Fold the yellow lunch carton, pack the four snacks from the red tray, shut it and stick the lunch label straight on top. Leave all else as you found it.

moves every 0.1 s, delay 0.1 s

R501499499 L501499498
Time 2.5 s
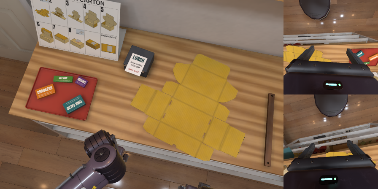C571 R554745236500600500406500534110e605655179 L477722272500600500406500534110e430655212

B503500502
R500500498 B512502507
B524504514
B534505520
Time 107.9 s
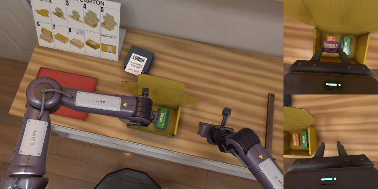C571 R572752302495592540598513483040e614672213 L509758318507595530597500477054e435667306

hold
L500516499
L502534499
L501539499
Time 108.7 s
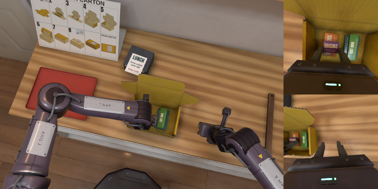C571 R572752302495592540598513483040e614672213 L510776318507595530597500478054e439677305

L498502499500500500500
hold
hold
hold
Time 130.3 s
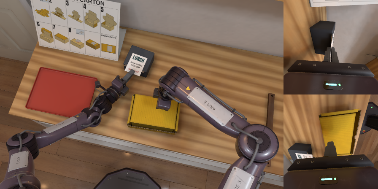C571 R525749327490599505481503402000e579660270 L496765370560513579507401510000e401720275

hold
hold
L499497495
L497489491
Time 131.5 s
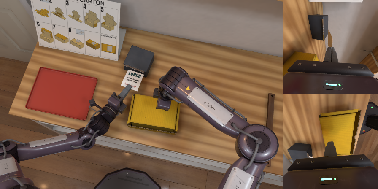C571 R525749328490599505481503402000e579660270 L493751341554515583509401513000e386717266

L506498454500495500500e507515485
L514497458500495500500
L524499464499495500500
L533501470499495500500
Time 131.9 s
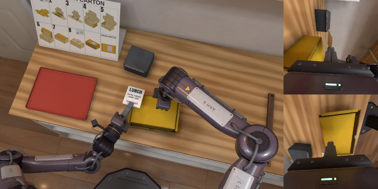C571 R525749327490599505481503402000e579660270 L498751323548516586508401515000e392725259

L540502478500496500500
L543502484500496500500
L544502484500496501500
L541503483500497501500e549514492
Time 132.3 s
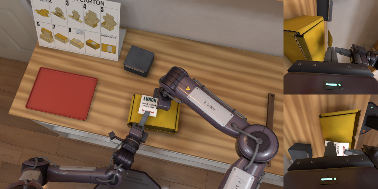C571 R525749328490599505481503402000e579660270 L517752315542517589507401515000e414736253

L525501489
hold
hold
hold
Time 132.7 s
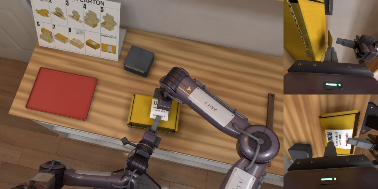C571 R526749327490599505481503402000e579660270 L524753312541517590508402515000e422738252

L499499499
hold
R500504499500499500500 L500504498
R500512501 L500513498
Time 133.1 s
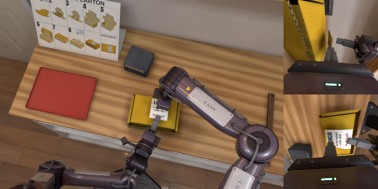C571 R525750327490599505482503402000e579660270 L524753312541517590508401516000e421738252

R499518502500499499500 L499518498499500500500
R498518501 L498516498497500501500
R498517501500499500500 L498511497
R500519500 L499506497
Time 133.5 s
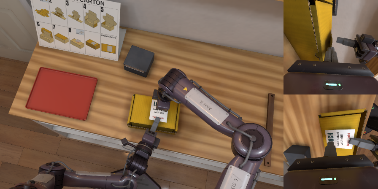C571 R525758329490599505483503402000e577664271 L523760312541520589508402518000e422739250

R501518499 L500503498499500500500
R500514499
R500508500 L499498499500500500514
R499504500501500500500 L499496499500500500509
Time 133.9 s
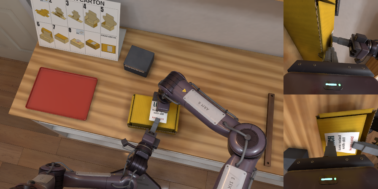C571 R526764329490599505483503401000e576668272 L523761312541521589508402519000e422739250

L499496498
hold
hold
L499499498
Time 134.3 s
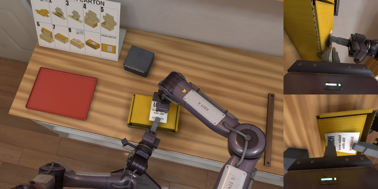C571 R526764329490599505483503401000e576668272 L523760312541521589508402519008e422739250

hold
hold
hold
hold
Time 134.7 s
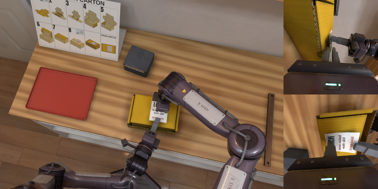C571 R526764329490599505483504401000e576668272 L523760311541521589508402519008e422739250

hold
hold
L499499500
hold
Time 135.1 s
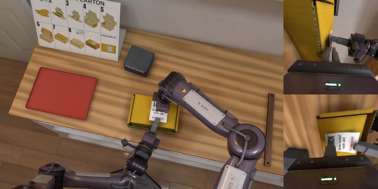C571 R526764329490599505483504401000e576668272 L523760311541521589508402519008e422739250

L498500501
hold
L499499500
hold
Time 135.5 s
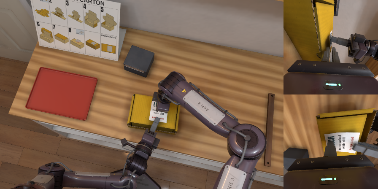C571 R526764329490599505483504401000e576668272 L523760312541521589508402519008e421738251

hold
L494497490
R499503499 L488495482500500500508
R500498499 L482492480
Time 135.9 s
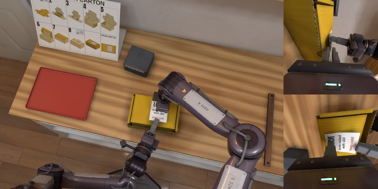C571 R526764329490599505483504401000e576668272 L521759309541521589509402519008e420739250

R500494498500500500514 L476489483500501500521e476499487
R499491493500500500511 L468484494500502500500e464493494
R497491485500500500528 L462480504501504500533
R496495481 L460480511501505500500
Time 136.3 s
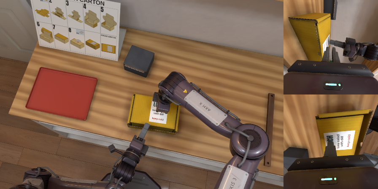C571 R525761326490599505483503401000e578666271 L507753305544521587510402519008e403735247

R496500481500500500530e507497496 L459483515500506499540
R498505486e504500498 L459484516500507499540
R499508493 L459484517501507500540
R499508497 L459483517501506500530
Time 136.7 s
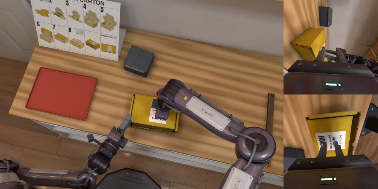C571 R524763320490599505483503401030e581667269 L489745312552521583511402518049e379717254

R500504498 L462483516500506500522
R501495498 L470487512500505500500
R501488497 L480492507500503500500
R499489490 L490495503
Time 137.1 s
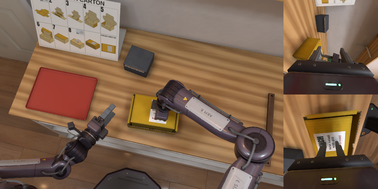C571 R524762320490599505483503401030e581667269 L476740318558521579512402517070e367701255

R498497483
R498505486
R499510493
R500510498
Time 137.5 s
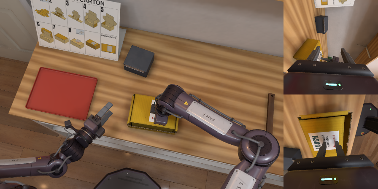C571 R523763315490599505483503401030e583667268 L475739318558521579512402517071e365697255

hold
R500494498
R501487498
R501489498
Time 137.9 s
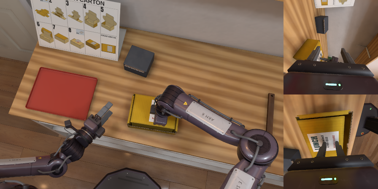C571 R523762315490599505483503401030e583667268 L474740319558521579512402517071e365697255

hold
hold
hold
hold
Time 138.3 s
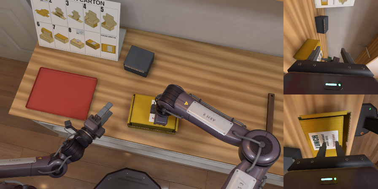C571 R523761315490599505483503401030e583666267 L474740318558521579512402517071e365697255

hold
L501499498
hold
R501499499 L501500498
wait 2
R504479497500500501525
R510461495501500501535e511478490
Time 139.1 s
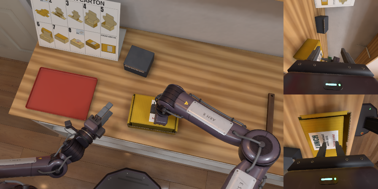C571 R523760315490599505483503401030e585665266 L475740318558521579512402517071e365697255

R522463492502500502500
R534474489502500504539
R542480489502499505500
R544482490502499505515
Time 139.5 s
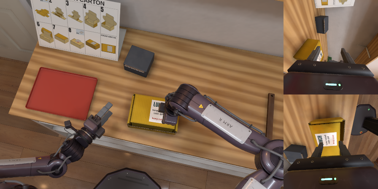C571 R532746313487599507483505402060e593659258 L474740318558521579512402517071e365697255

R545482490502500504500
R545483490502500504505
R544486489502499505500e519497462
R541488489502500504500e515499466
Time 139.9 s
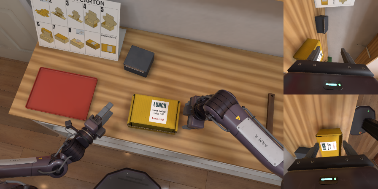C571 R554738308479597511484508402080e608658236 L475740318558521579512402517071e365697255

R525493493501500502500
hold
R500500500500500500500
hold
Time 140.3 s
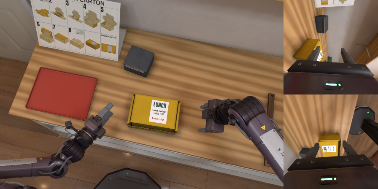C571 R564735306475596512484508402080e610658230 L475740318558521579512402517071e365697255

hold
hold
hold
hold
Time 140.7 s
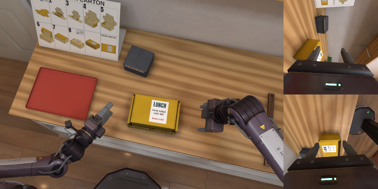C571 R563735306475596512484508402080e610658230 L475740318558521579512402517071e365697255

hold
hold
L500499499
R499499499
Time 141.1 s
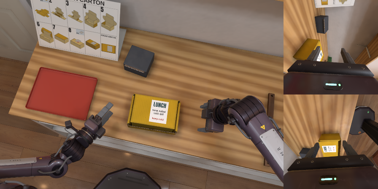C571 R564735306476596512483508402080e610658230 L475740318558521579512402517071e365697255

hold
hold
hold
hold
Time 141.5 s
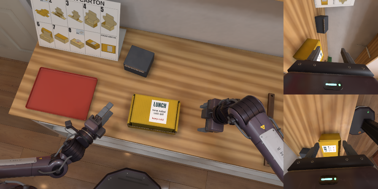C571 R563735306476596512483508402080e610658230 L475739318558521579512402517071e365697255

done
